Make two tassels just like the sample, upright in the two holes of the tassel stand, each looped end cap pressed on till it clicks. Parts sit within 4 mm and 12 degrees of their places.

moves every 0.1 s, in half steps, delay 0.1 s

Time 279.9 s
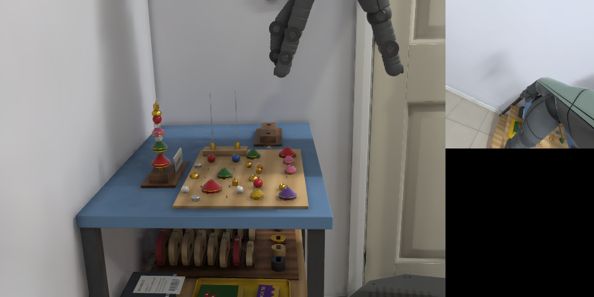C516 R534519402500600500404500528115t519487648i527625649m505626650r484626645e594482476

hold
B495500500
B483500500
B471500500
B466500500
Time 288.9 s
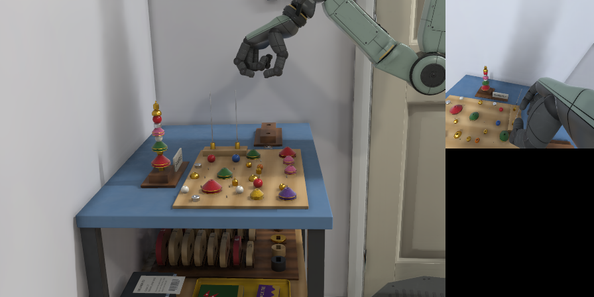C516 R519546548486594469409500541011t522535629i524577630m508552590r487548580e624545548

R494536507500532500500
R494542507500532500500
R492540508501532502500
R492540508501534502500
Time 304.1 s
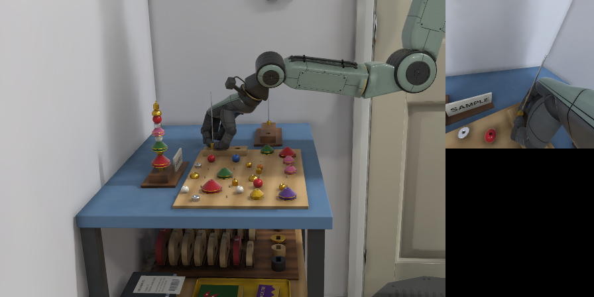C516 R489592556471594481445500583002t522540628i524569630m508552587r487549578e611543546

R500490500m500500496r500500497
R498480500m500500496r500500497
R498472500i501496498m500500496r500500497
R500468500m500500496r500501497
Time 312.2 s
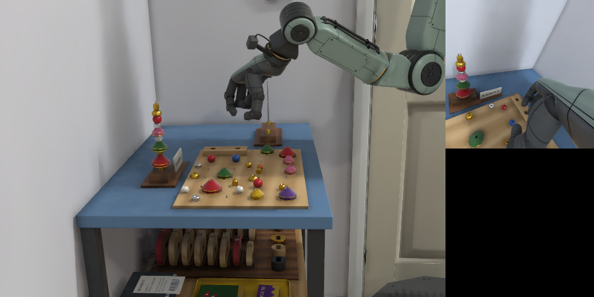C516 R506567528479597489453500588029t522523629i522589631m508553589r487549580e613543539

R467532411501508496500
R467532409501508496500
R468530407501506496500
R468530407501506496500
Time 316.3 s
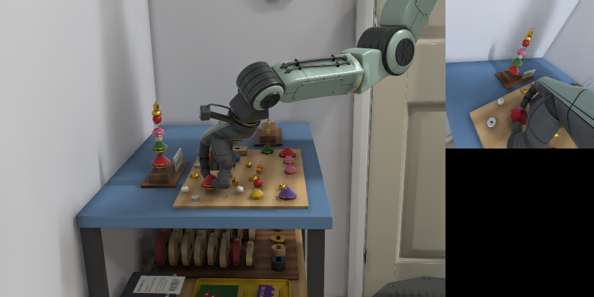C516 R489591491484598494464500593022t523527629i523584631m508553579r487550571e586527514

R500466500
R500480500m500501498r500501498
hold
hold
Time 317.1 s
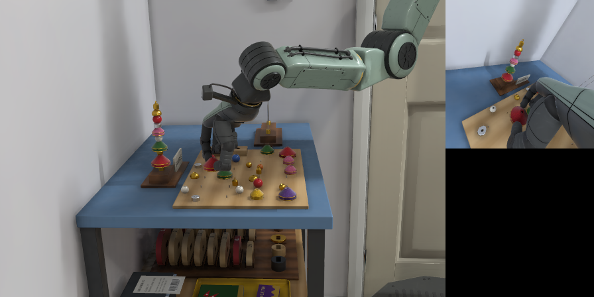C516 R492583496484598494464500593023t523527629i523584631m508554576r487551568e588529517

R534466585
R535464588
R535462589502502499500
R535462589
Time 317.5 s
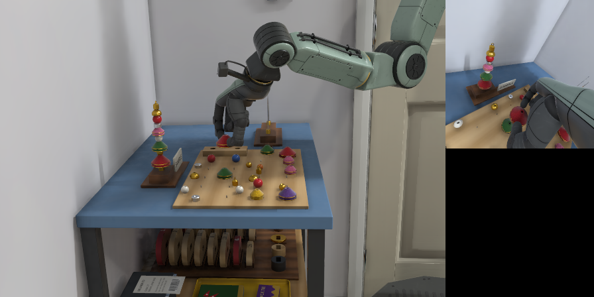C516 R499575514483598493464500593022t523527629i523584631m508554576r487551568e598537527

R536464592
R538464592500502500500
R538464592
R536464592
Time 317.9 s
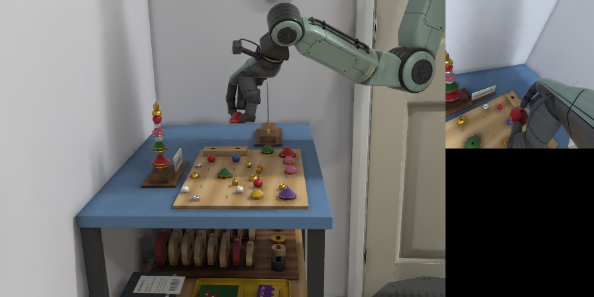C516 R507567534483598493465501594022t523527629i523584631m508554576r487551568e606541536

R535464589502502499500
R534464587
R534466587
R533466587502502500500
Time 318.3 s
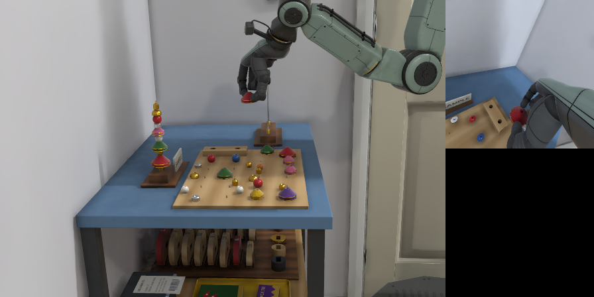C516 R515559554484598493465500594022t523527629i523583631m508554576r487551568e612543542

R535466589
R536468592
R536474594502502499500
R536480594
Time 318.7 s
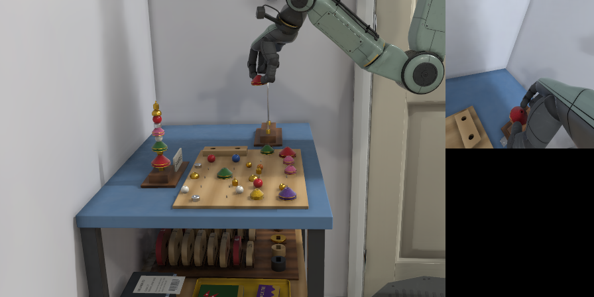C516 R523551574483598494466500594022t523527629i523583631m508554576r487551568e616544547

R536488594502502500500
R536494594
R534498591
R532500585500502500500
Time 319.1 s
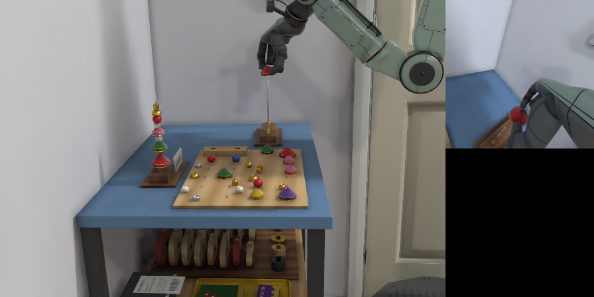C516 R531549595483598494467500594022t523527629i523583631m508554576r487551568e619544551

R528502567
R521500549502502499500
R515500537
R511500528
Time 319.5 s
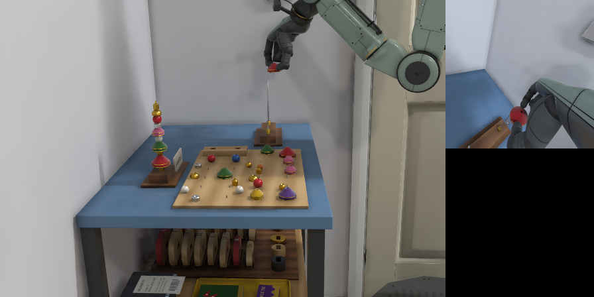C516 R536549608484598494467501594022t523527629i523583631m508554576r487551568e620544554

R506500516
hold
hold
hold
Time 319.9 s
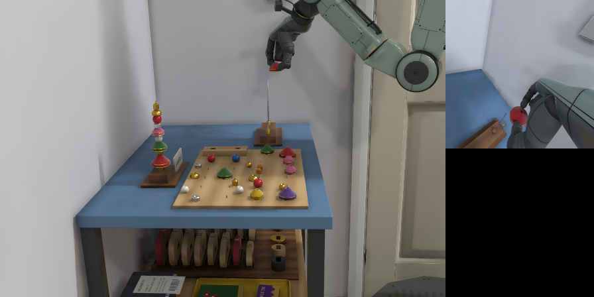C516 R537549612484599494468500595022t523527629i523583631m508554576r487551568e620544555

R494500499
R488502497
R484502496
R483502494
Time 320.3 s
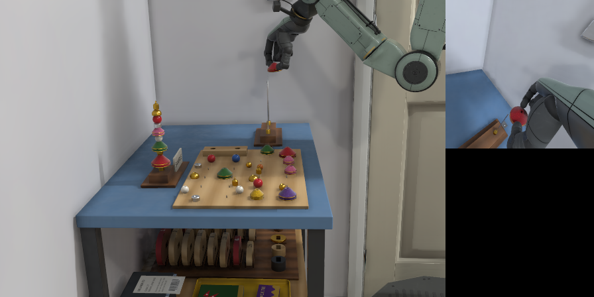C516 R536550612484599495468500595022t523527629i523583631m508554576r487551568e620544555

R485504494
R487504495
R489502495
R490502498
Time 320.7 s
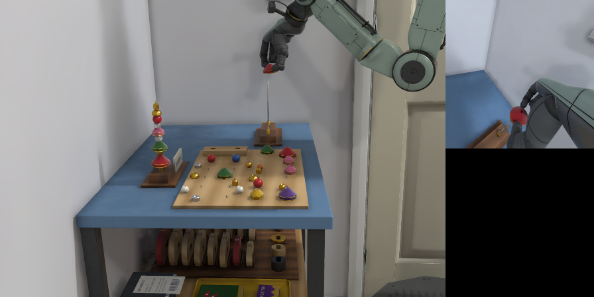C516 R533550611484599495468500595022t523527629i523583631m508554576r487551568e618544555

R492502498
R496504499
R498504500
R500504500
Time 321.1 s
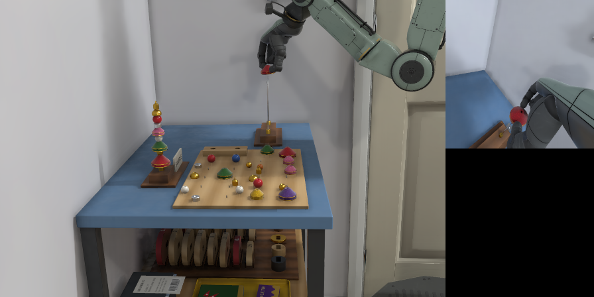C516 R531551610484599495468500595022t523527629i523583631m508554576r487551568e617544555

R500504500
R500504500
R500504500
R500506500
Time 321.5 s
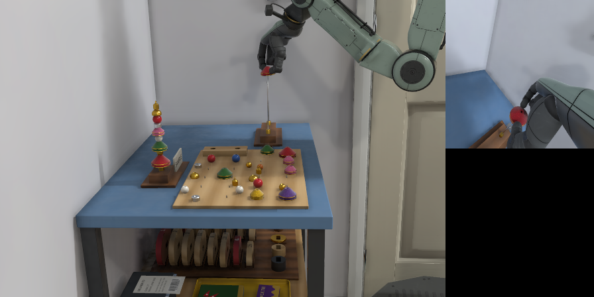C516 R531552610484599495468500595022t523527629i523583631m508554576r487551568e618544555

R500506500
R500506498
R500508498
R500508500
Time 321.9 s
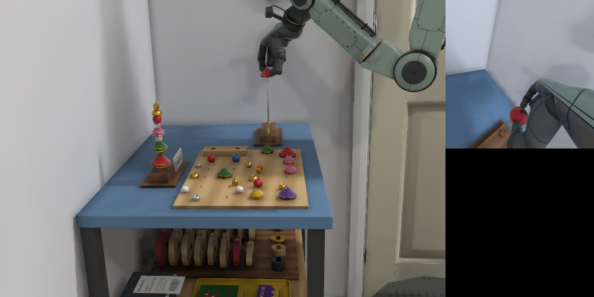C516 R531553610484599495468500595022t523527629i523583631m508554576r487551568e618544555

hold
R500502500
hold
hold
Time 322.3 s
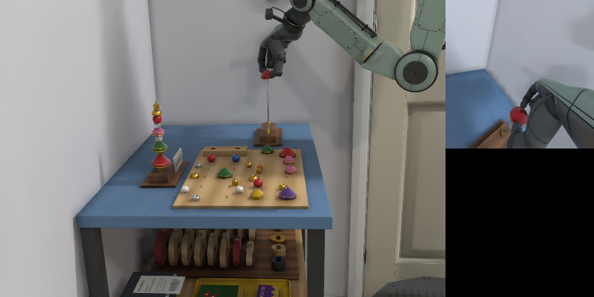C516 R531554610484599495468500595022t523527629i523583631m508554576r487551568e619544554

R500510500500500502500
R500526500499500504500
R500540500498500510500
R502550500496500517500
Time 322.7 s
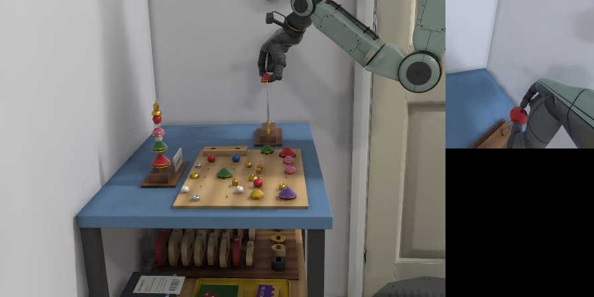C516 R531557610483598494468500595022t523527629i523583631m508554576r487551568e621545554

R502558500494500517500
R502562500495500513500
R500564500
R500566500501500504500
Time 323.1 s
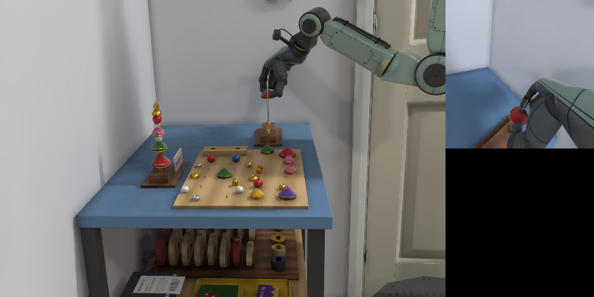C516 R530571610472595490468501595022t523527629i523583631m508554576r487551568e630546549

R500562500
R502556500t499503499i500496499r500501499
R502542500t500501500i500499500r500501500
R502526499t500499500i500501500r500499500
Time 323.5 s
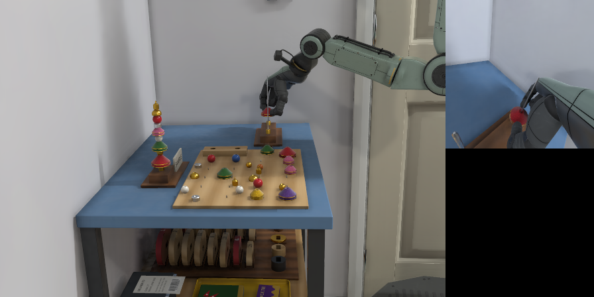C516 R530584610471595490467500595022t522527629i523584631m508554576r487552568e635546547

R500512498r500499501
R500506500t500498500i500502500
Rt500496500i500505500m500499506r500499505
R500500500t499496500i499506499m500498509r500499506
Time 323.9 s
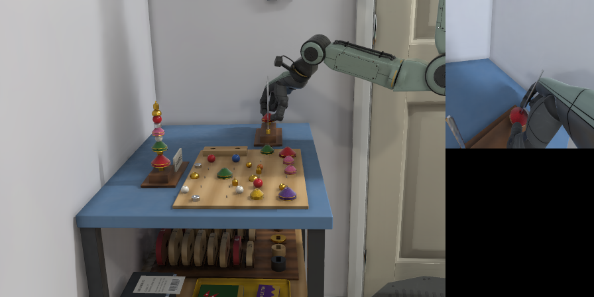C516 R530587610471595490468500595024t522526629i523585631m508554576r487551568e636546547

Ri499504499m500498509r500499507
Rm500500507r500499506
R500498500m500501505r500499505
R500482500t500500499
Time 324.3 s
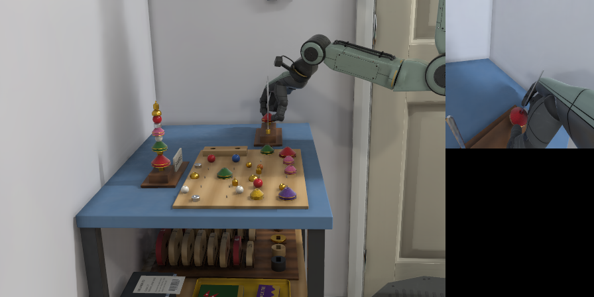C516 R530587610471595490468500595030t522522629i522590630m508552587r487549577e636546547

R498464500
R498442500r500500501
R500424500
R502414500
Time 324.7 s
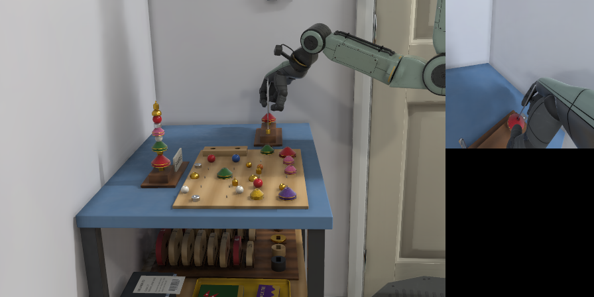C516 R530577610470595491468499595030t522522628i522590630m508553589r487548579e634546547

R501410502
R500410502
R499412498
R503426474t500501500
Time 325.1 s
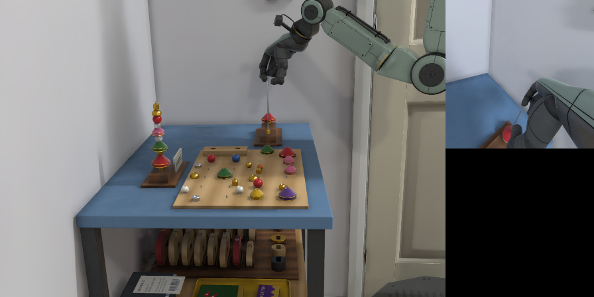C516 R531560610470595491468499595030t522522628i522590630m508553589r487548580e628545551

R507444448
R510470422
R511492402
R511502393
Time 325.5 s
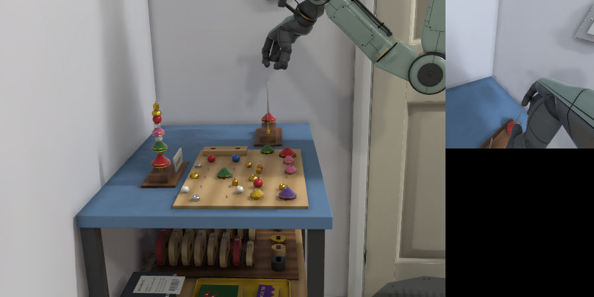C516 R532547600470595491468499595029t522523628i522590630m508553589r487548580e626545551

R511506393
R510516395
R512530398
R512546404
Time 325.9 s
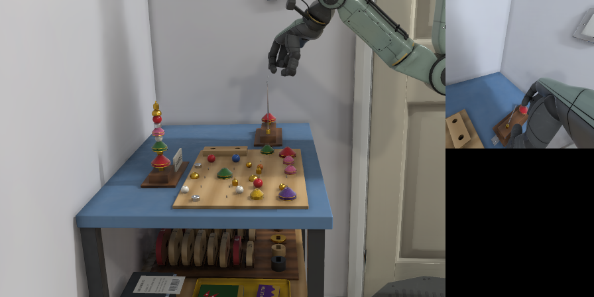C516 R535549574470595492468499595029t522523628i522590630m508553589r487548580e634546547

R510560412
R508572421
R505580431
R506586436
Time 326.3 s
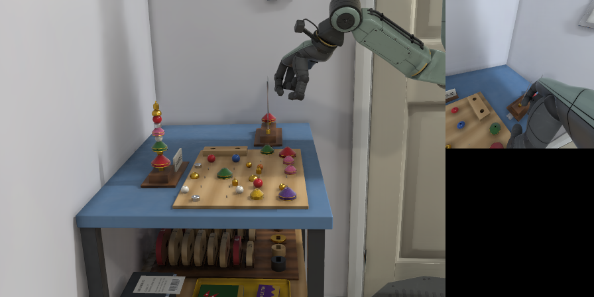C516 R537563556470595491468499595029t522523628i522590630m508553589r487548580e643545548

R507588440
R506580454498500500500
R503570472
R502556486
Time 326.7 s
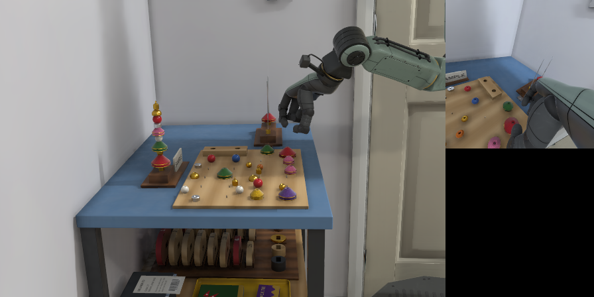C516 R538581544471595491468499595029t522523628i522590630m508553589r487548580e647545551

R501540496
R502520499
hold
R500500500
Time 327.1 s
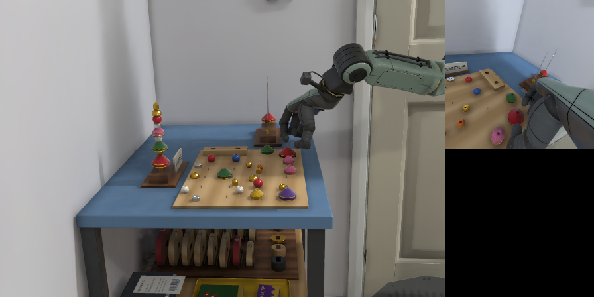C516 R539588543471595491468499595029t522523628i522590630m508553589r487548580e648545552

hold
hold
R493504504
R487510509
R489514510
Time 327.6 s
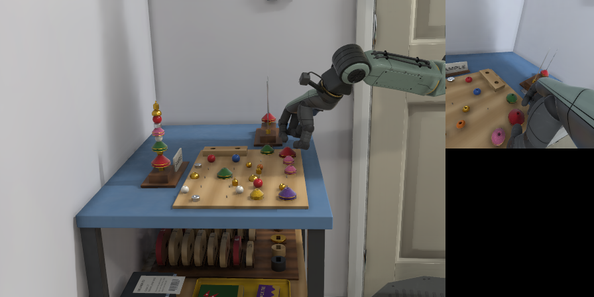C516 R537589544471595490468500595029t522523628i522590630m508553589r487548580e648545552

R494514507
R497512503
R500512502
R500512502
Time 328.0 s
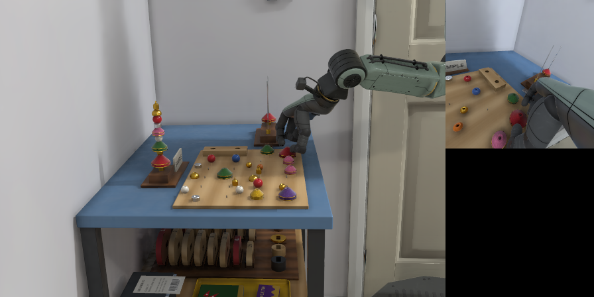C516 R536592545471595490468500595029t522523628i522590630m508553589r487548580e648545551

R500512502
R501512502
R502512500
hold
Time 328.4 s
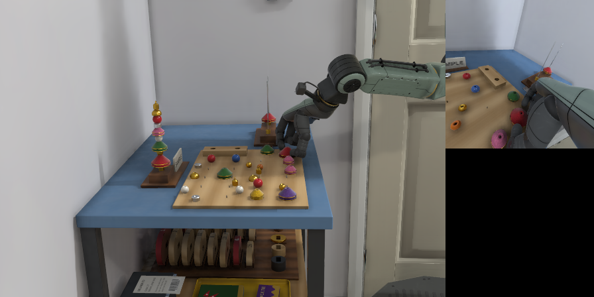C516 R536595545471595491468500595029t522523628i522590630m508553589r487548580e648545551

hold
hold
Rt500502500i500496500
Rt501504500i501495500
Rt501505500
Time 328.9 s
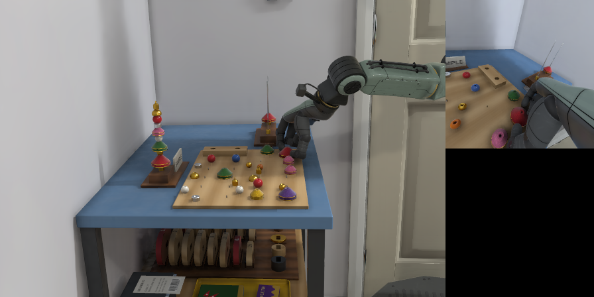C516 R536595545471595491468500595028t522524628i522589630m508553589r487548580e648545551

Ri501495500
Rt500503500i500495500
Rt500499500i500499500
Rt500501499i500498499m500500499r500500498
